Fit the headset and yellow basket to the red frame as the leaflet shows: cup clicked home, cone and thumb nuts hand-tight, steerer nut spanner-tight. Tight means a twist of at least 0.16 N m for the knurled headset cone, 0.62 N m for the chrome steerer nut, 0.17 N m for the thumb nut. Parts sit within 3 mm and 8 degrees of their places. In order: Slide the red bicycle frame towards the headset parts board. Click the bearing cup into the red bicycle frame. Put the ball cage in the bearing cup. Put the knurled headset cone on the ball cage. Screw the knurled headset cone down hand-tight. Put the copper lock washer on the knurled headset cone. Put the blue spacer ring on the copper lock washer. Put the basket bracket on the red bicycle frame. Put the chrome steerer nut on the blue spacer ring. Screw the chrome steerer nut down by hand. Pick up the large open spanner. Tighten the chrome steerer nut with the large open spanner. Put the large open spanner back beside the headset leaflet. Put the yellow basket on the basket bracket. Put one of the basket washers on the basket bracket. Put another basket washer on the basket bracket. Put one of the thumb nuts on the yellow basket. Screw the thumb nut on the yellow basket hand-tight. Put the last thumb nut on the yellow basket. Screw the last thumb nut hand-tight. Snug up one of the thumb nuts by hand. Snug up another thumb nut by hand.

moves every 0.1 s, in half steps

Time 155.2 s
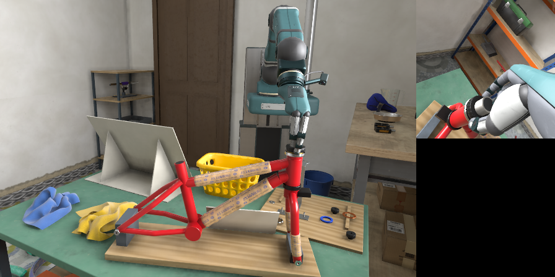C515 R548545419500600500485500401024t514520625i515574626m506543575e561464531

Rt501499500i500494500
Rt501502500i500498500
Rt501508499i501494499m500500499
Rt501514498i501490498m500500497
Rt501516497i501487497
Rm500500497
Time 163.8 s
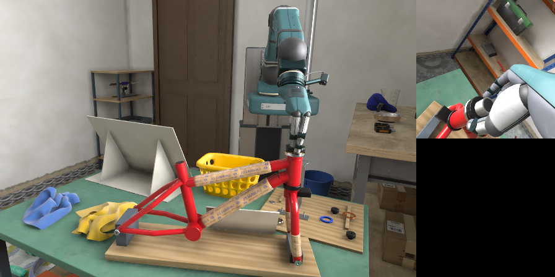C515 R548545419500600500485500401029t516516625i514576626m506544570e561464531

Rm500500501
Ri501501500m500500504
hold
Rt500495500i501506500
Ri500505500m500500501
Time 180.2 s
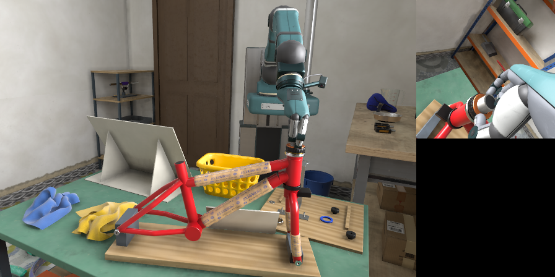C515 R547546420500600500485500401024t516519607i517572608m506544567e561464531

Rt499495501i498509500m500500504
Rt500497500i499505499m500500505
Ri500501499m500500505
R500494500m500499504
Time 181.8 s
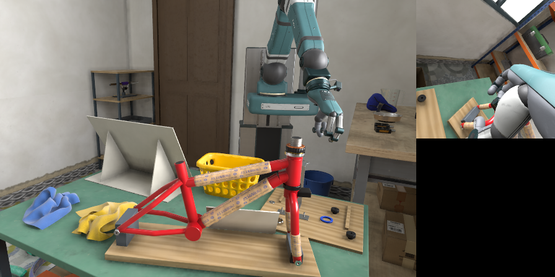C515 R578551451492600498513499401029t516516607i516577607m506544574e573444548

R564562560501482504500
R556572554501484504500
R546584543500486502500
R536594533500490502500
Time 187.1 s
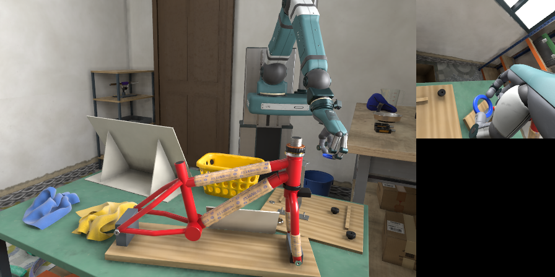C515 R583562455489599498520500402019t517523607i517569608m506545563e576447545

R439432441500512500500
R436438438500512500500
R433440436500512500500
R431440435500512500500
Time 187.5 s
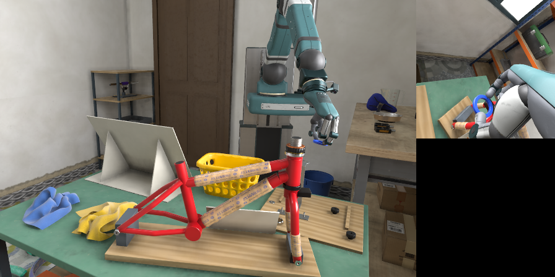C515 R571551444490599499512500401019t517523607i517569608m506545563e571447545

R433442434500510500500
R433442436500510500500
R432442437498510500500
R434442438498508500500
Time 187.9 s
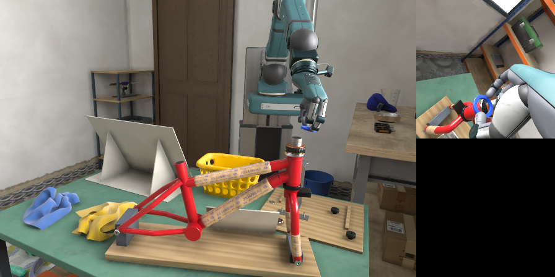C515 R556537429489599500504500400019t517523607i517569608m506545563e566452540

R437446442498508500500
R451458453500506500500
R464470467500504500500
R480482484
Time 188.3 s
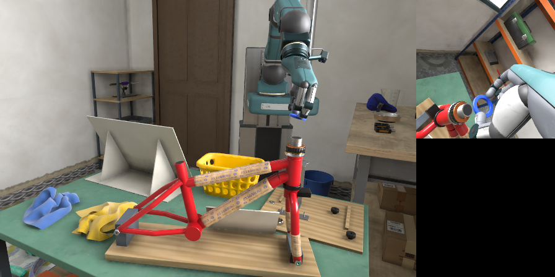C515 R547529420489599501500501400019t517523607i517569608m506545563e562459535

hold
R498498500498500500500
hold
hold
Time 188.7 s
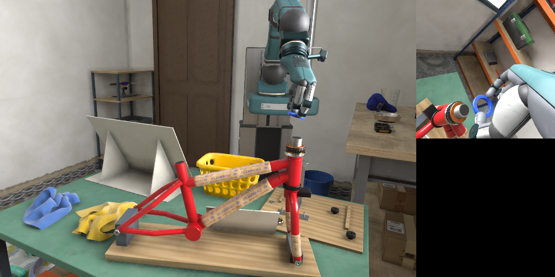C515 R546528420489599500499500400019t517523607i517569608m506545563e562459534

R504522497
R505546497
R505556497
R502550500
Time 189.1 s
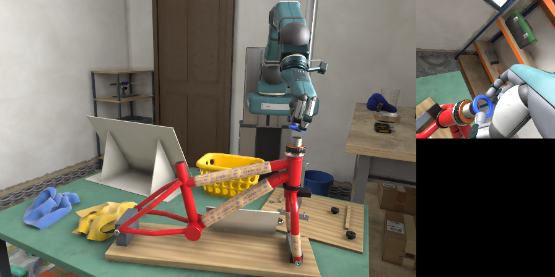C515 R547537419489599500500500400019t517523607i517569608m506545563e562461533

R500528502
hold
hold
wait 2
R500502500
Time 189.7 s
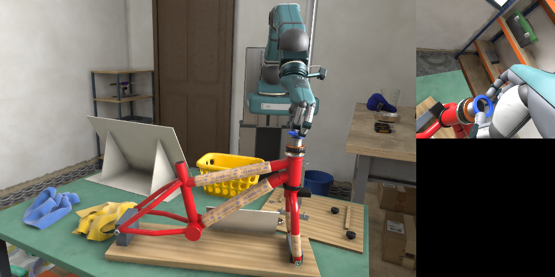C515 R547539419489599500500500400019t517523607i517569608m506545563e562462532

R500504500
R500508500
R500510500
R500510500
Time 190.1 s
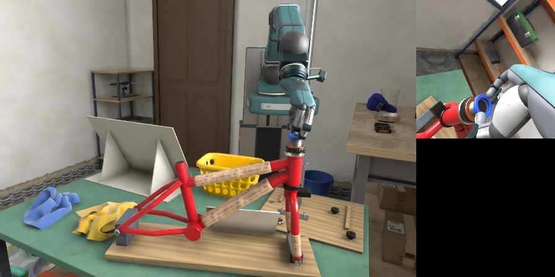C515 R547541419489599500500500400019t517523607i517569608m506545563e562463532

R500510500
R500510500
R500510500
R500510500
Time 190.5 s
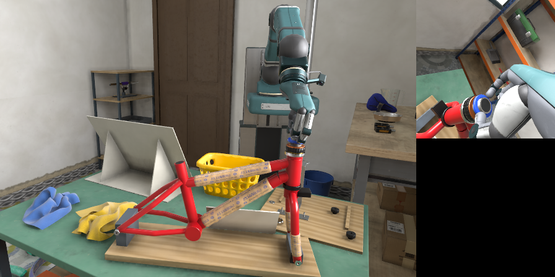C515 R547543419489599500500500400019t517523607i517569608m506545563e562463531

R500510500
R500508500
R500506500
hold
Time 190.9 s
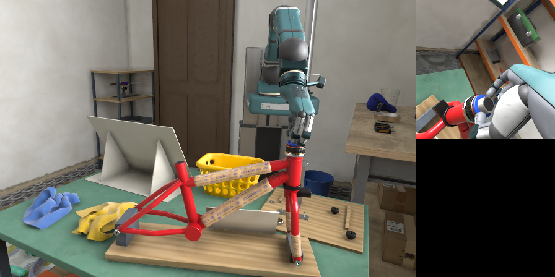C515 R547545419489599500500500400019t517523607i517569608m506545563e561464531

hold
hold
Rt500503499i501496499
Rt500501500i500499500
Rt500498500i500502500
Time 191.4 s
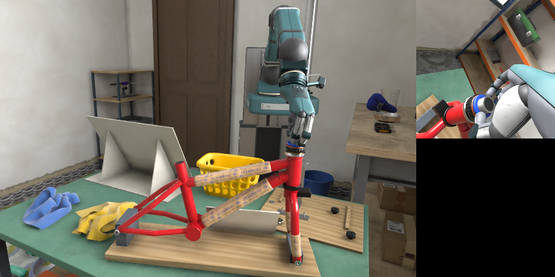C515 R547545419489599500500500400019t517523607i517569608m506545563e561464531

Rt499495501i499504500
Rt499492500i499508499m500499503
Rt499495500m500499507
Rt500498499m500498508
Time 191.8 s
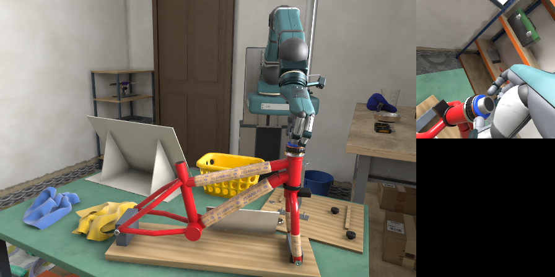C515 R547545419489599500500500400029t516516607i516577607m506544567e561464531

Ri500501500m500499507
R500488500m500500505
R500466500
R500448500m500501502
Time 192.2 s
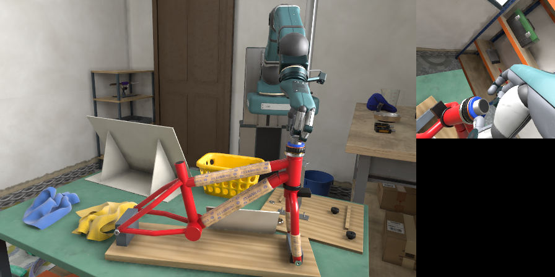C515 R547540419489599500500500400029t516517607i516577608m506543573e562463532

R500446500
R500462500
R500480500
hold
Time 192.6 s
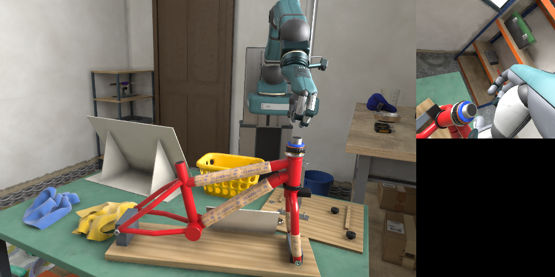C515 R547534419489599500500500400029t516517607i516577608m506544574e562460533

hold
hold
R500496500
R500482500e500484498
R500464500e500466498
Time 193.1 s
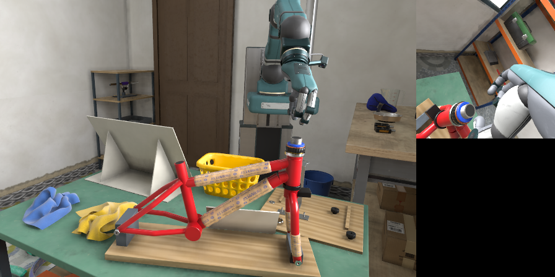C515 R547531419489599500500500400029t516517607i516577608m506544574e562459533

R500452500e500456500
R500452500e500458500
R500454500e500458500
R500466500e500460498
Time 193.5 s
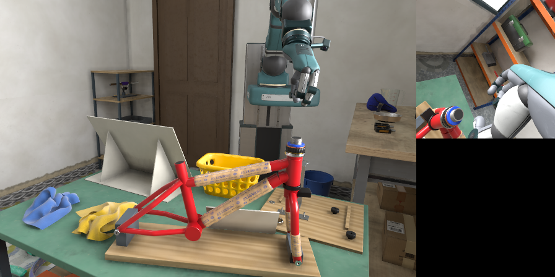C515 R547521419489599500500500400029t516517607i516577608m506544574e562450534

R500484500e499474496
hold
hold
R500498500
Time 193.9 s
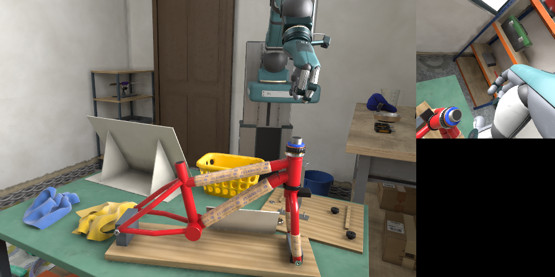C515 R548520419489599500500500400029t516517607i516577608m506544574e562447533

hold
hold
B498500495
B494500486
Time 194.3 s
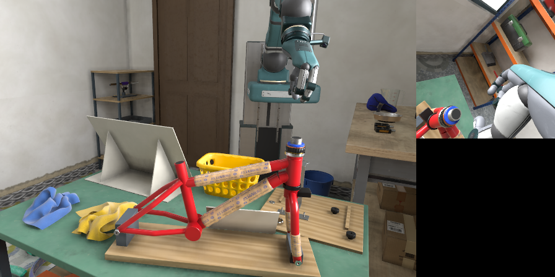C515 R546520420489599500499500400029t516517607i516577608m506544574e562447533

B489500474
R496498503 B484501463
R496498503 B479501452
B475501443
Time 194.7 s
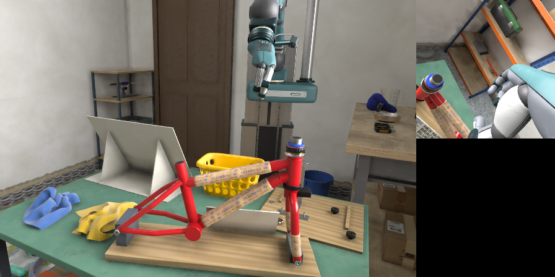C515 R524520432489599502487500401029t516517607i516577608m506544574e554447541

R498498502 B472502436
B469502428
B467502424
B466503421
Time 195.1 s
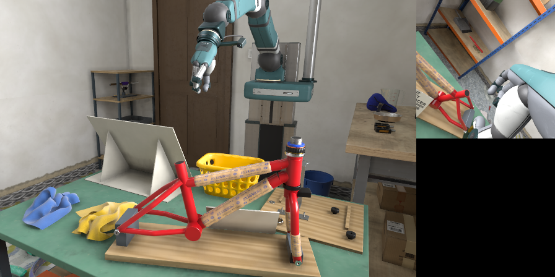C515 R488520459490599504467500406029t516517607i516577608m506544574e541447559

B465503418
R498500500 B465503419
B465503422
B467502425
